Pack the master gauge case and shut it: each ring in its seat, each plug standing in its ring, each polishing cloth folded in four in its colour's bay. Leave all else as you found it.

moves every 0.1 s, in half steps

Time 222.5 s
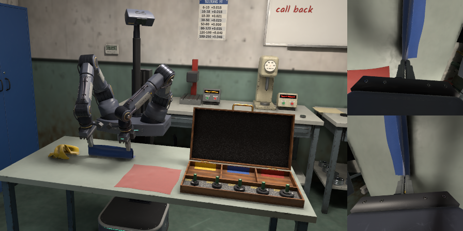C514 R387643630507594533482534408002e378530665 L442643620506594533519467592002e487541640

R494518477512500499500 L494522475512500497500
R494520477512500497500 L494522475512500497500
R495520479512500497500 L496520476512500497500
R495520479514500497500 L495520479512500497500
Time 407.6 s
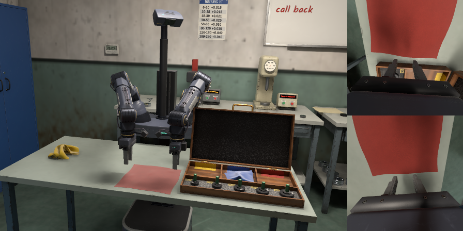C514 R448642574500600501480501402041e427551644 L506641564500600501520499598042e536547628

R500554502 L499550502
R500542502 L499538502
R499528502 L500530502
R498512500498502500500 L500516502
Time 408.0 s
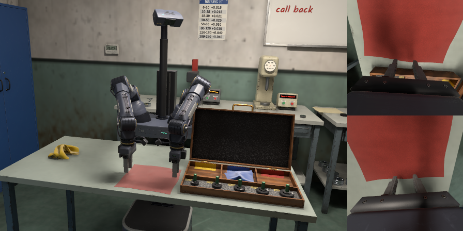C514 R448651574500600501480501402041e428557642 L506651564499600500519500598042e535552625

hold
L499498504500502500500
hold
hold
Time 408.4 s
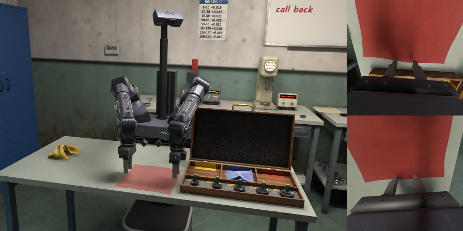C514 R448652574500600500480500402041e428557642 L506651564499600500520500598042e535552625

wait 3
L496496501
hold
L499498502
hold
hold
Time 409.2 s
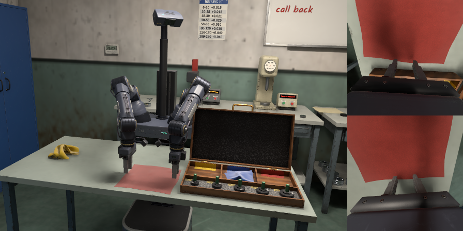C514 R448652574500600500480500402041e428557642 L506651564499600500520500598042e535552625

R497510507 L500510500
R496522509500498500500 L500522500
R494528508 L500530500
R495524503 L500528500498500499500
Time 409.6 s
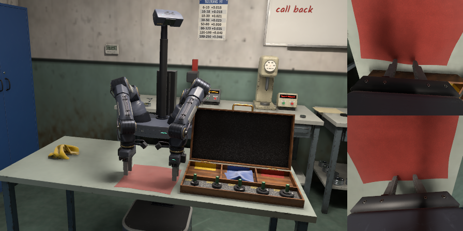C514 R447656575500600500481500402041e428558641 L506655564499600501520499598042e534555624

R499516502 L498522500
R500510502 L498512500
R500506502 L500506502
R499508502 L500508502
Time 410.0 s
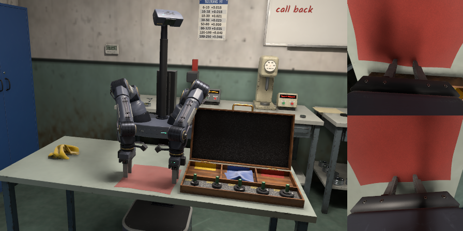C514 R447658575500600500481500402041e428560641 L506658563500600500520500598042e534557623

hold
R499508502500500500494 L500508502500498500494
hold
L500508502500500500500
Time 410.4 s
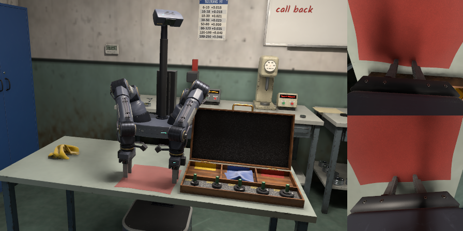C514 R447658575500600500481500402037e428560641 L506658563500600500520500598036e534557623

hold
R499508504500500500494 L499508504500500500494
hold
R499508504500500500494 L499508504500500500494
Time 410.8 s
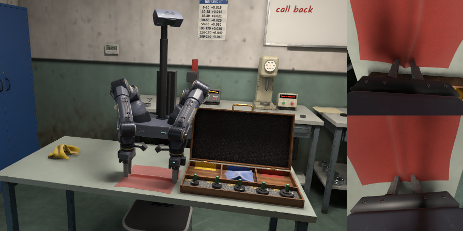C514 R447658575500600500481500402026e428560641 L506658563500600500520500598026e534557623

hold
R499508502500500500494 L501508504500500500494
hold
R499508504500500500494 L501508504500500500495
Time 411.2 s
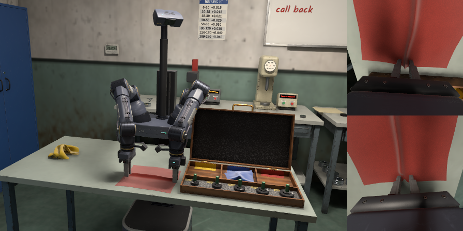C514 R447658575500600500481500402016e428560641 L506658563500600500520500598016e534557623

hold
R499508504500500500494 L501508504500500500494
hold
R499508502500500500497 L501508504500500500497
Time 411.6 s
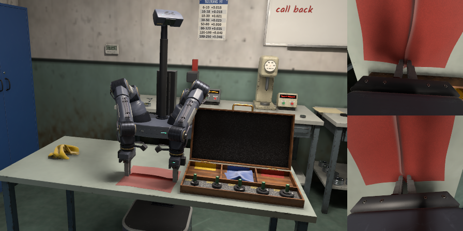C514 R447658575500600500481500402005e428560641 L506658563500600500520500598005e534557623

hold
L501508504500500500495
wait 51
R499506502 L501506504
R499502502 L501502504
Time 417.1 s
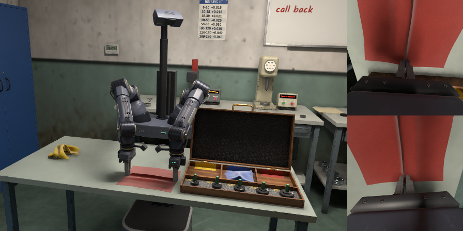C514 R447658575500600500481500402005e428560641 L506658563500600500520501598002e534557623

R499498504 L501498504
R499494504500500500495 L501494504
R499486502 L499486504
R499476502 L499476504
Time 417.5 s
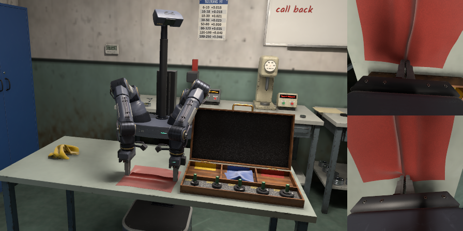C514 R447657575500600500481500402004e427559641 L506657564500600500520500598002e534556624

R497466505 L499468504
R497462505 L499466502
R497462505 L499464502
R497462505 L499462502
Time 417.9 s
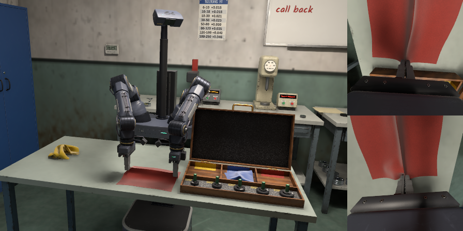C514 R447650575500600500480500402001e426554643 L506650564499600500520501598002e535552625

R497462503 L497460507
R494458501500496500500 L496458509500496498500
R490456500500492500500 L494454518500492498500
R485454499498488500500 L491452525498488500500
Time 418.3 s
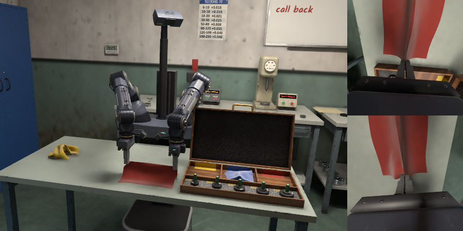C514 R446641575500600500483500401001e425550645 L505642565500600499517501599002e535546628

R484454502498486500500 L491450531498484500500
R484452502496484501500 L493452532498484500500
R485450499496482501500 L491450533498484500500
R487452499498482500500 L489454533498484500500
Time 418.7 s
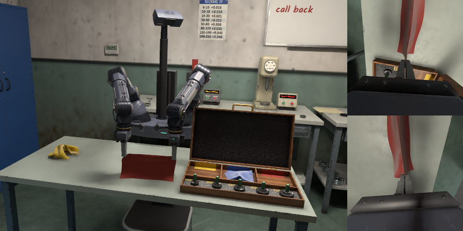C514 R443632575500600498494498400001e423544647 L504632572500600497506503600002e536536634

R487458497498482500500 L488460536498480499500
R485468497498480500500 L485466541498478499500
R485478497496478501500 L483476549498476500500
R485486499496474499500 L482486554498474500500
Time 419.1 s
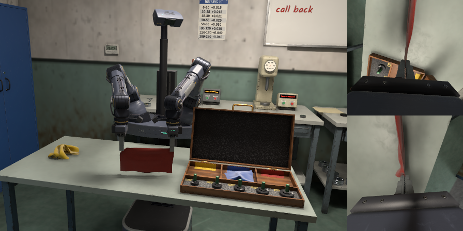C514 R440625574501600496509496400001e420542649 L501625579500600496491504599002e535527641

R488490501496472499500 L482492554496474499500
R488492501496472499500 L480492554498474499500
R490492500496474499500 L478492555498474499500
R492494500498474499500 L478494555498474499500
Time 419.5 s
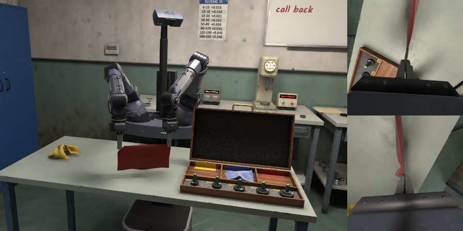C514 R438623573502600494528493404001e417541650 L496624590502600493472507596002e533521647

R494494501498472500500 L476494555498472499500
R494494501496472501500 L474492553498472499500
R497492503496474499500 L472490554498472499500
R497492503497476497500 L471490550498474499500
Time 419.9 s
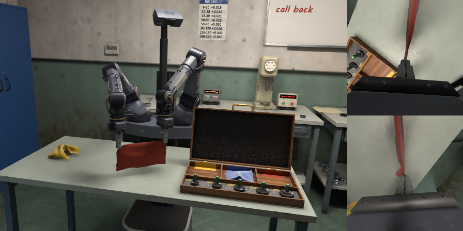C514 R437622573504600492546491412001e414540651 L491622601504600492454509588002e529516653

R499492502498478499500 L475492543498478499500
R500494502498482499500 L481496531498484499500
L492498516
hold
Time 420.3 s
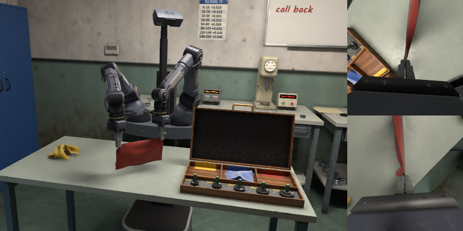C514 R437621573506599492556489418001e413540651 L487621607506599491444511582002e525513656

L500498502
hold
hold
hold
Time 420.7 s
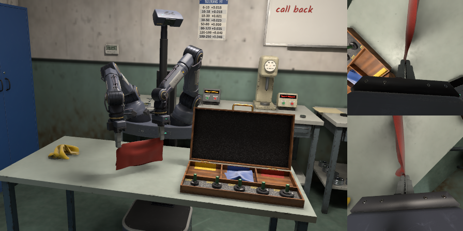C514 R437621573506599492556489418001e413540651 L487621607506599491444511582002e526513656

hold
hold
hold
hold
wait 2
